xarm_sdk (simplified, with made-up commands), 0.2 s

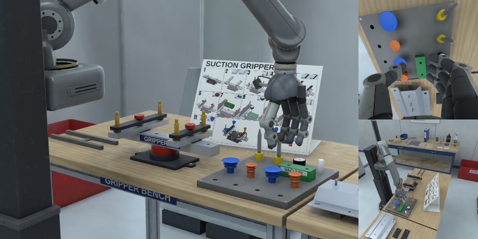R 511 -398 124, -1 0 -100, 98 -22 -1, 53, tips 0 -42 176, 30 34 178, 0 34 178, -30 34 178. Base. Camera -924 -1084 555, 79 57 -24, 58 -81 -1
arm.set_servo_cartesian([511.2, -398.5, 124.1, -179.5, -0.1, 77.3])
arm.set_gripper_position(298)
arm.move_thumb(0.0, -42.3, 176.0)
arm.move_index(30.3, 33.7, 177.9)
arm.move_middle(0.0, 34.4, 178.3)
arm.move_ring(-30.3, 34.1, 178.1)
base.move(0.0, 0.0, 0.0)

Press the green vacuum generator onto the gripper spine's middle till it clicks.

arm.set_servo_cartesian([515.9, -429.7, 106.9, -180.0, 0.1, 82.3])
arm.set_gripper_position(232)
arm.move_thumb(0.0, -30.3, 174.0)
arm.move_index(30.3, 26.7, 176.9)
arm.move_middle(0.0, 26.4, 177.3)
arm.move_ring(-30.3, 27.1, 177.1)
